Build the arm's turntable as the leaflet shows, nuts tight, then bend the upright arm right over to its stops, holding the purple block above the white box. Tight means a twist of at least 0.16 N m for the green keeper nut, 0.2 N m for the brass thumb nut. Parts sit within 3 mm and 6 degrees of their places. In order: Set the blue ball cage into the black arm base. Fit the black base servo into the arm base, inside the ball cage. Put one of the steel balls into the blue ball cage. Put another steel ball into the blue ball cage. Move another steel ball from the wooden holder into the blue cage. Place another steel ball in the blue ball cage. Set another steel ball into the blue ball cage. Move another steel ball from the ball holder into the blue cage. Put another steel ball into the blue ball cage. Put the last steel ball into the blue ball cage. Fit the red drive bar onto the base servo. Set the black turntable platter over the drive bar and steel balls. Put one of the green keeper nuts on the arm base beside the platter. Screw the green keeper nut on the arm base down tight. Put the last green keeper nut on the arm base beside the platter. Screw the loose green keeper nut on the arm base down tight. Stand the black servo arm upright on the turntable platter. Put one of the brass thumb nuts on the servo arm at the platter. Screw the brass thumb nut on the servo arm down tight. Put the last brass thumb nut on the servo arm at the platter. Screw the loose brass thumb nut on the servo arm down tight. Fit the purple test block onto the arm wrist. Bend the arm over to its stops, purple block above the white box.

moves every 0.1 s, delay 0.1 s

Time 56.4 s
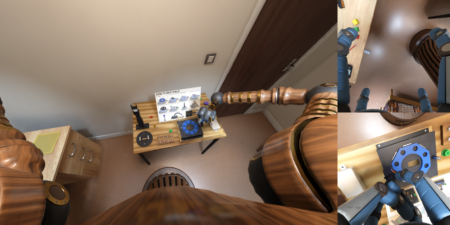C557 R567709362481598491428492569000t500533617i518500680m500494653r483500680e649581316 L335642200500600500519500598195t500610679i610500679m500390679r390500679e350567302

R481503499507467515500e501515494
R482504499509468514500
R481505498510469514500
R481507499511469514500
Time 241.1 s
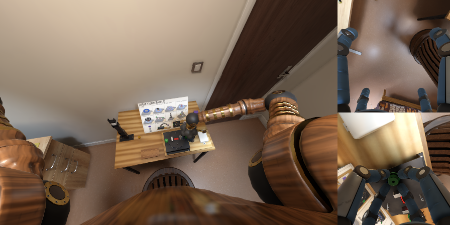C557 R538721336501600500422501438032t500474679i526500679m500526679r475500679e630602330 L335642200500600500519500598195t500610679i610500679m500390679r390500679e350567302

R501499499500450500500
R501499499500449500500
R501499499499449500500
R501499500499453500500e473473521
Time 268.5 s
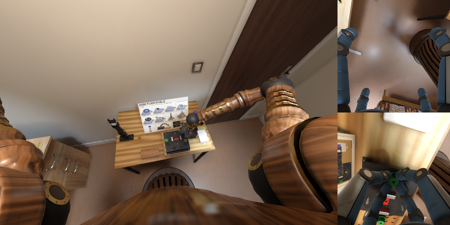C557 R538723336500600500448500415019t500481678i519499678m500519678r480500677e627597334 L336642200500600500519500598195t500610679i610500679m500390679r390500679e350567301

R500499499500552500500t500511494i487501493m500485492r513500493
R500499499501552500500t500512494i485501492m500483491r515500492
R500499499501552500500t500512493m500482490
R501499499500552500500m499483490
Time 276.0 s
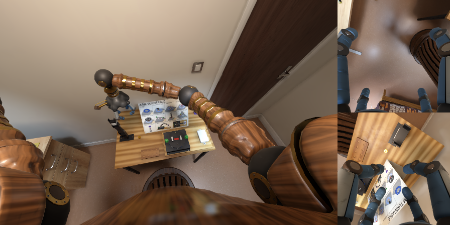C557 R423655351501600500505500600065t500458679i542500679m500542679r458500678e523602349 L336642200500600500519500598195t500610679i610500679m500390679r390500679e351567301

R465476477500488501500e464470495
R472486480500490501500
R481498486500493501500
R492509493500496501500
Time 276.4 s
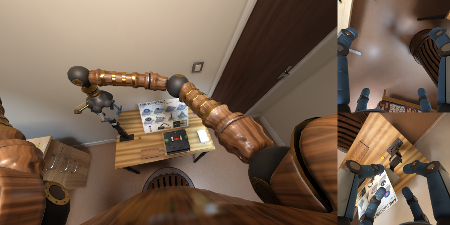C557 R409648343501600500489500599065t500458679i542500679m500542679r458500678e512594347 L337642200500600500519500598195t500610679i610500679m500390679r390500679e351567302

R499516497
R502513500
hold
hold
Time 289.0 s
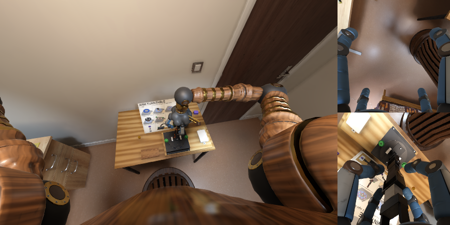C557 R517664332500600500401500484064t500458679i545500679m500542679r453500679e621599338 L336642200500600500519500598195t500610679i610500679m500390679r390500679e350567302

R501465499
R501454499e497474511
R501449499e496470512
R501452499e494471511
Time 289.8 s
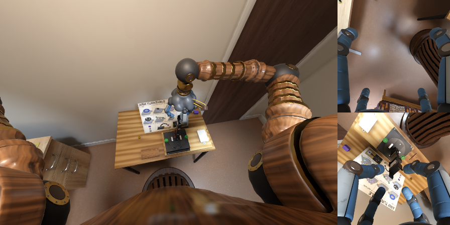C557 R517632336500600500401500484064t500458679i542500679m500542679r457500679e619577345 L336641200500600500519500598195t500610679i610500679m500390679r390500679e350567302

R496509536e497502502
R498509529
R499506517
hold
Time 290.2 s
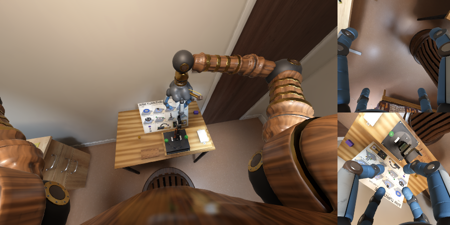C557 R515635351500600499401500484064t500458679i542500679m500542679r457500679e618575346 L336641200500600500519500598195t500610679i610500679m500390679r390500679e350567301

hold
hold
hold
B499496500
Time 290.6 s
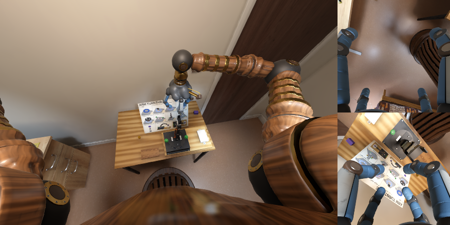C557 R514636352500600500401500484064t500458679i542500679m500542679r457500679e618575346 L336642200500600500519500598195t500610679i610500679m500390679r390500679e350567301

B496485500
B492471500
B489458500
B487450500
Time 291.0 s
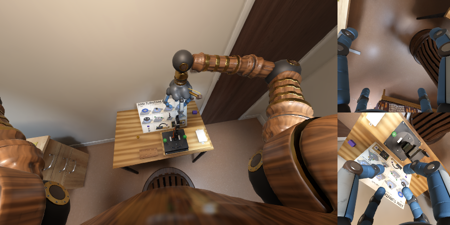C557 R516636352501600500401501484064t500458679i542500679m500542679r457500679e625575344 L337642200501600500520500598195t500610679i610500679m500390679r390500679e356567301

B486447500
B486449499
B488457500
B492471500
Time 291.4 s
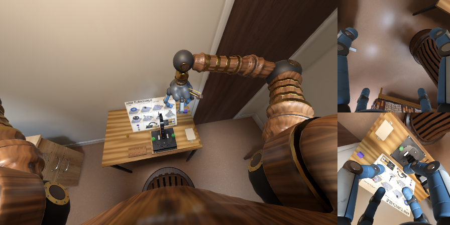C557 R514636352499600500401499484064t500458679i542500679m500542679r457500679e618575346 L335641200500600500519500598195t500610679i610500679m500390679r390500679e350567301

B497486500
hold
hold
hold
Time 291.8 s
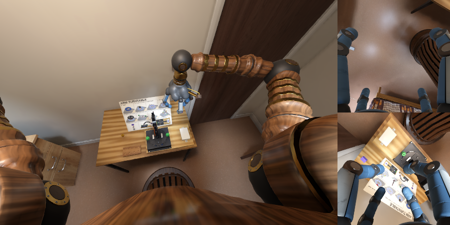C557 R513636352500600500401500484064t500458679i542500679m500542679r457500679e616575346 L335641201500600500519500598195t500610679i610500679m500390679r390500679e349567302

R504499498
hold
hold
hold
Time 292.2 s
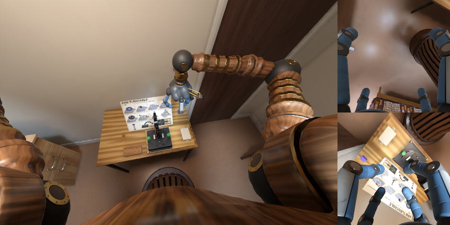C557 R515636352500600500401500484064t500458679i542500679m500542679r457500679e619575346 L336641200500600500519500598195t500610679i610500679m500390679r390500679e350567301

hold
hold
R496494495
R492488488
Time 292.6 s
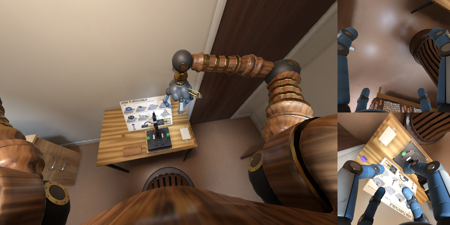C557 R514636352500600500401500484064t500458679i542500679m500542679r457500679e617575346 L336642200500600500519500598195t500610679i610500679m500390679r390500679e350567301

R484489479
R475493470
R467497463
R463501460e454499520
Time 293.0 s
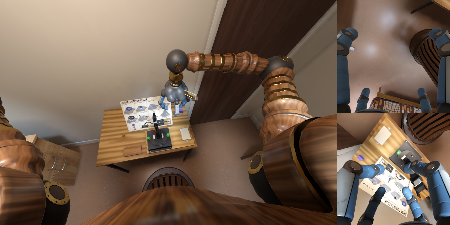C557 R505632342500600500401500484064t500458679i542500679m500542679r457500679e605574353 L335641200500600500519500598195t500610679i610500679m500390679r390500679e350567302

R462503459e452499519
R463504459
R464504459
R465505459
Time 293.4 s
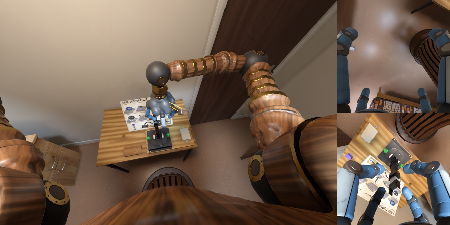C557 R488633324501600500401501484064t500458679i542500679m500542679r457500679e582573360 L336641200500600500519500598195t500610679i610500679m500390679r390500679e351567301

R467505462
R470504466
R478502474e463502501
R486501482e476499500
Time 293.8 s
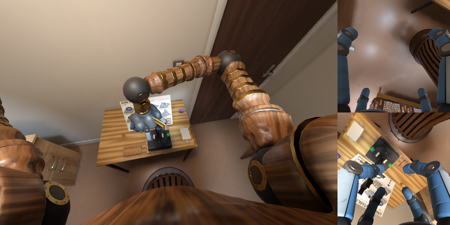C557 R474635309501600500401501484064t500458679i542500679m500542679r457500679e560575362 L336641200500600500519500598195t500610679i610500679m500390679r390500679e351567302

R494501491
hold
hold
hold
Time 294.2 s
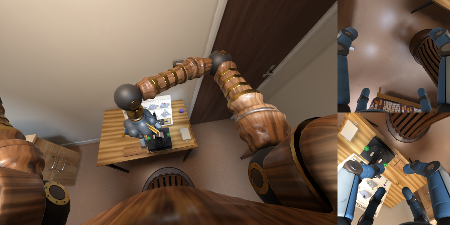C557 R471636306500600500401500484064t500458679i542500679m500542679r457500679e558575362 L336642200500600500519500598195t500610679i610500679m500390679r390500679e351567302

hold
B499501507
B498502520
R500499498 B498504535
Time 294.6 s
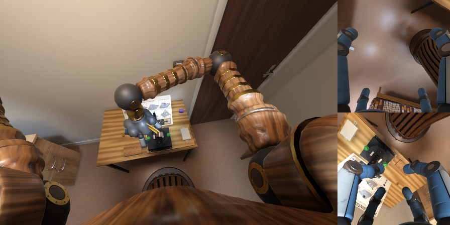C557 R471636306500600500401500484064t500458679i542500679m500542679r457500679e555575362 L336641200500600500519500598195t500610679i610500679m500390679r390500679e349567299

B497506547
B496507557
B495508565
B495508570
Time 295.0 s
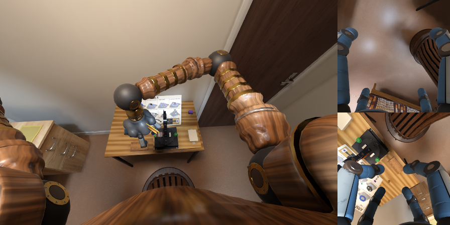C557 R470636305500600500401500484064t500458679i542500679m500542679r457500679e557575362 L336642200500600500519500598195t500610679i610500679m500390679r390500679e350567301

B494508573
B494508572
B495508568
B496508561
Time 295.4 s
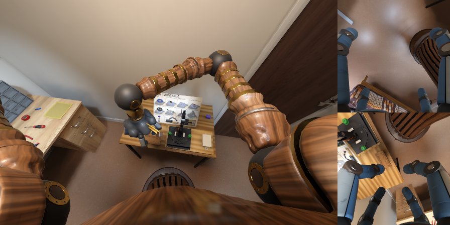C557 R471636306500600500401500484064t500458679i542500679m500542679r457500679e554575363 L336642200500600500519499598195t500610679i610500679m500390679r390500679e349567297

B496506552
B497505540
B498503527
B499502513
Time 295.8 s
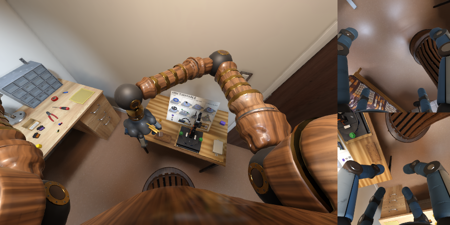C557 R471636306500600500401500484064t500458679i542500679m500542679r457500679e558575363 L337642201500600501519499598195t500610679i610500679m500390679r390500679e351567301

hold
hold
hold
hold
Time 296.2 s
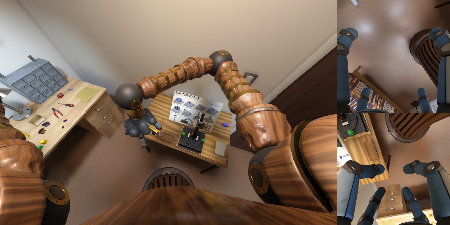C557 R471636306500600500401500484064t500458679i542500679m500542679r457500679e558575362 L336641201500600500519500598195t500610679i610500679m500390679r390500679e351567302

hold
hold
hold
hold
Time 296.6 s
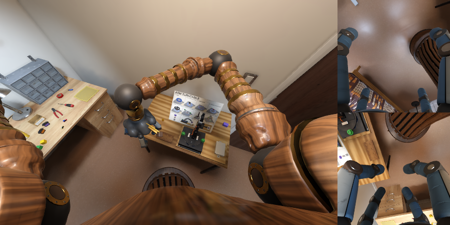C557 R471636306500600500401500484064t500458679i542500679m500542679r457500679e558575362 L336642200500600500519500598195t500610679i610500679m500390679r390500679e351567302

hold
B500493500
B499479500
B498464500
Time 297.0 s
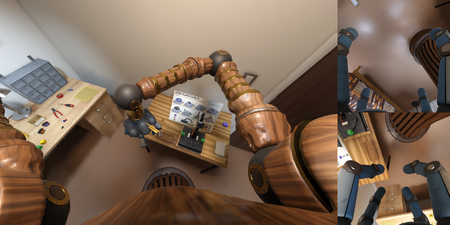C557 R471636306500600500401500484064t500458679i542500679m500542679r457500679e561575363 L337642201501600500519499598195t500610679i610500679m500390679r390500679e354567302

B497454500
B497450500
B498454499
B498465499
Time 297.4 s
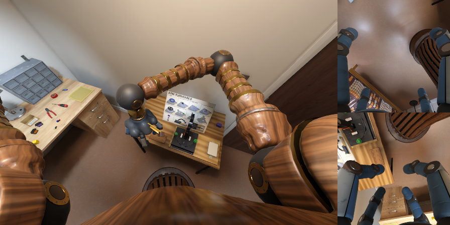C557 R471636306500600500401500484064t500458679i542500679m500542679r457500679e560575363 L337641201500600500519500598195t500610679i610500679m500390679r390500679e352567302

B499482500
hold
hold
hold
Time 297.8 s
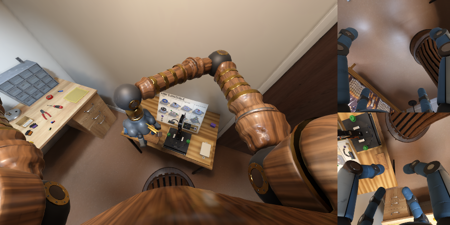C557 R469636306499600500401499484064t500458679i542500679m500542679r457500679e554575362 L334641200500600500519500598195t500610679i610500679m500390679r390500679e348567301

hold
hold
hold
hold
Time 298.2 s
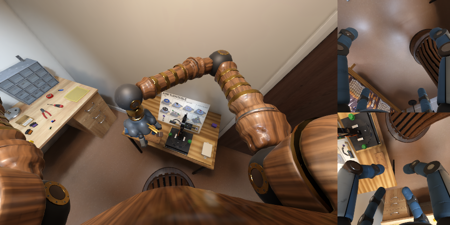C557 R471636306500600500401500484064t500458679i542500679m500542679r457500679e559575362 L337642200500600500520500598195t500610679i610500679m500390679r390500679e352567302

hold
hold
hold
Rt500495501i507500502m500505501r494500503
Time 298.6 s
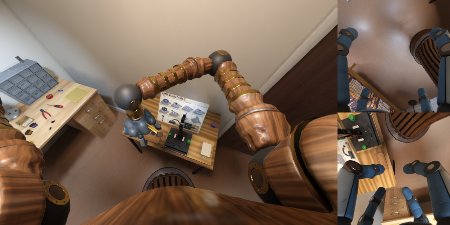C557 R471636306500600500401500484064t500458679i542500679m500542679r457500679e557575362 L336642200500600500519500598195t500610679i610500679m500390679r390500679e351567302

Rt500478505i530500506m500522505r467500506
Rt500459505i565500500m500545505r432500499
Rt500449500i586500482m500552500r421500486
Rt500459496i571500474m500546495r433500475
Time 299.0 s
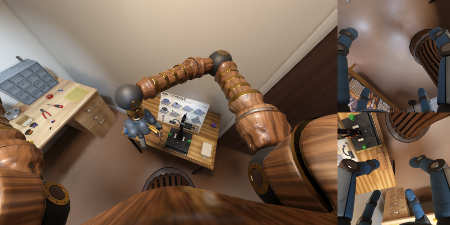C557 R471636306500600500401500484109t500435684i573500685m500564684r424500685e558575362 L336642200500600500519500598195t500610679i610500679m500390679r390500679e351567302

Rt500475495
Rt500487496i517500488r482500487
Rt500493498r492500493
hold
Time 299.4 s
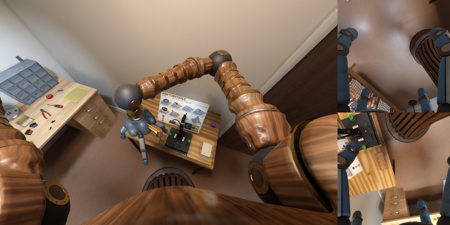C557 R471636306500600500401500484195t500391679i645500658m500609680r357500660e558575362 L336642200500600500519500598195t500610679i610500679m500390679r390500679e351567302

Rt500506501i505500495m500497500r498500497
Rt500525508i495500504m500484505r514500510
Rt500525507i488500509m500484505
Rt500526505i486500511m500483504r514500510
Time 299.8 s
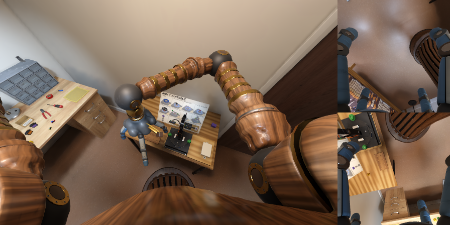C557 R471636306500600500401500484187t500398682i645500659m500605681r358500660e557575362 L336642200500600500519500598195t500610679i610500679m500390679r390500679e351567302

Rt500529502i486500510m500483503r515500509
Rt500533498i485500509m500483502r515500508
Rt500533495i485500508m500483502r515500508
Rt500532492i484500508m500483501r516500507
